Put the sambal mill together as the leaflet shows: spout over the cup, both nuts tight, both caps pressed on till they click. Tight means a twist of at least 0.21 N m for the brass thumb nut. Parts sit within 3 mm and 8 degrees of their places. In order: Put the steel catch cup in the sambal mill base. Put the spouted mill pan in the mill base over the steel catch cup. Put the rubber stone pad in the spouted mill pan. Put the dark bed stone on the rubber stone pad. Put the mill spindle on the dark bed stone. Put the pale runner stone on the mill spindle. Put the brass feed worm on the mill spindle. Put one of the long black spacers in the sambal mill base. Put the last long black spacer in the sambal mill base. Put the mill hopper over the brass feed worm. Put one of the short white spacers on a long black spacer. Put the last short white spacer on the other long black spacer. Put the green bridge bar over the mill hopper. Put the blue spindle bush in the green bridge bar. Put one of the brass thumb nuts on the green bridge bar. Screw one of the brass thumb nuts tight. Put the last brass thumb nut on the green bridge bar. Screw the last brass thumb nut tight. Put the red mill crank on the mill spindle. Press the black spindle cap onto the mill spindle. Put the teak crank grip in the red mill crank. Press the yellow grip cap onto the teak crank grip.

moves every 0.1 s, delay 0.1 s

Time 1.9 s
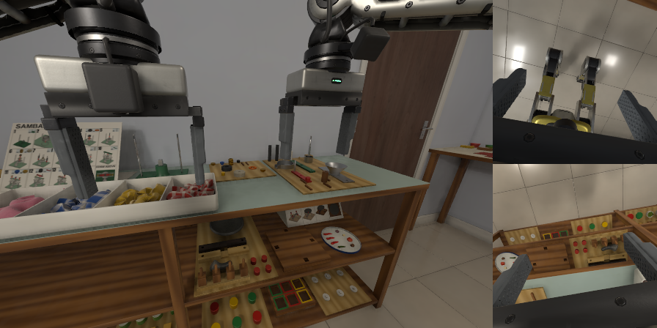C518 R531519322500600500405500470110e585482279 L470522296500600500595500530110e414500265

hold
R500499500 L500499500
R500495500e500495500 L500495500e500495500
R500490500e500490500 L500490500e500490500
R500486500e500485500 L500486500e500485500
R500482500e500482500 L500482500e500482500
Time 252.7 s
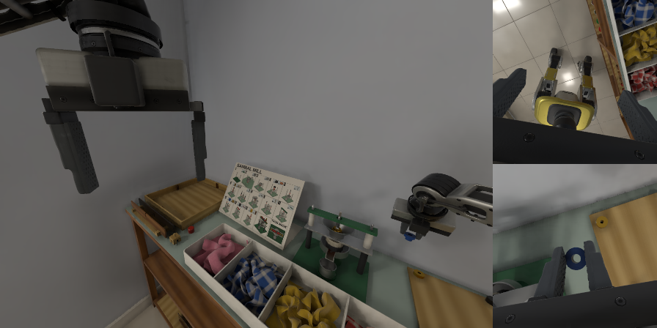C518 R624588357533587537574500433023e625540266 L470521297500600500595500530110e415500265

R460465509500498500500
R459469509500498500500
R454480510500498500500e488498528
R450493511500498500500e486497530 Le498498500
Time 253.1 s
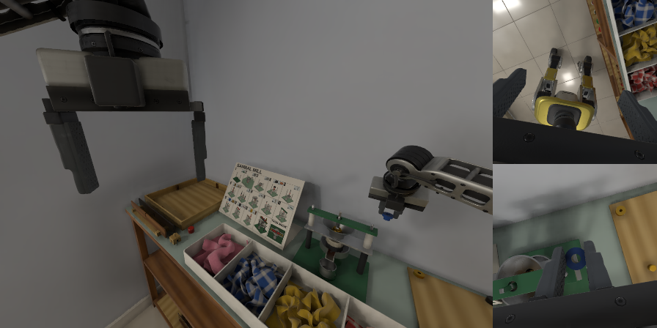C518 R606573361532586539576500435023e622541276 L470521297500600500595500530110e415500265

R449500511500498500500e483499530
R452502510500498500500e481501529
R461502508e484501523
R470501507500498501500e486499518
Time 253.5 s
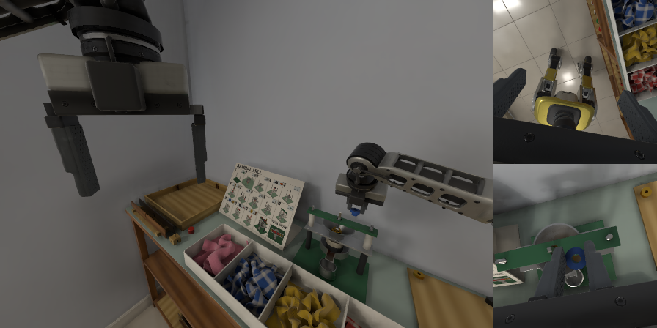C518 R584573365531586539578500438023e614540289 L470521297500600500595500531110e415500265

R479501505
R485501503
R492501502
R498500501
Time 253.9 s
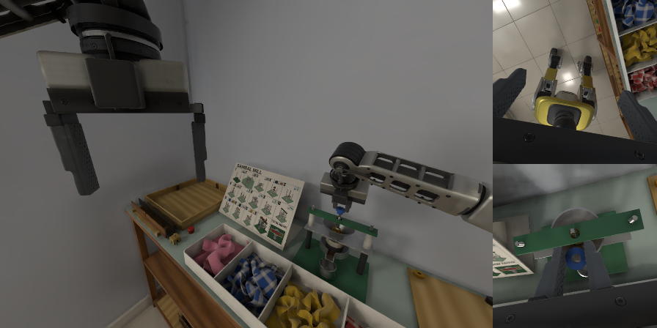C518 R575574367530587540579501439023e609540295 L470521297500600500595500530110e415500265

hold
hold
R507500508
R513500515
R513501516
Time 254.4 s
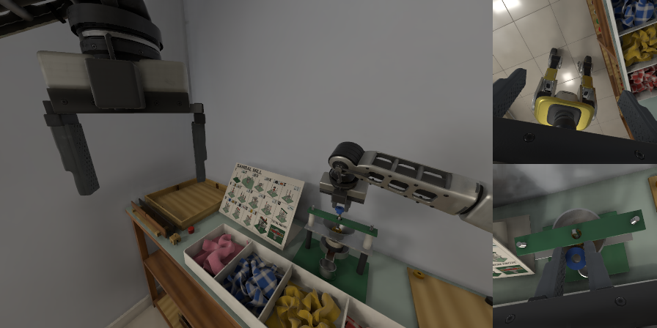C518 R576573369530587540579501439023e609540296 L470521297500600500595500530110e415500266

R510502514500500499500
R506504509
R503507504
R502507501
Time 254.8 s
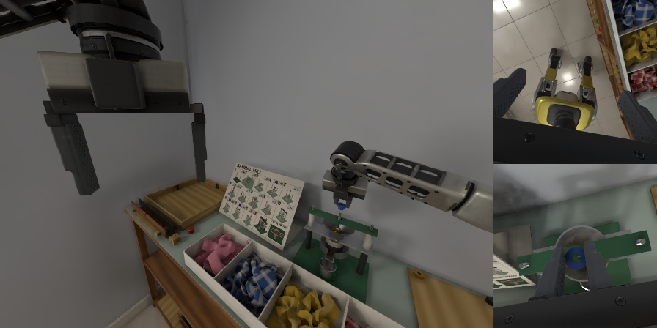C518 R581575374531587539579500439023e608540297 L470521297500600500595500530110e415500265

R501505500
R500504500
R501503500
R502502500
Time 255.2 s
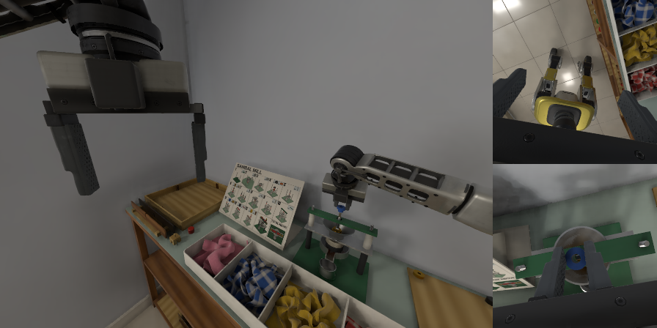C518 R581577375531587540579500439023e608541297 L470521297500600500595500531110e415500265

R502502500
R500501501
R497500501
R497500499
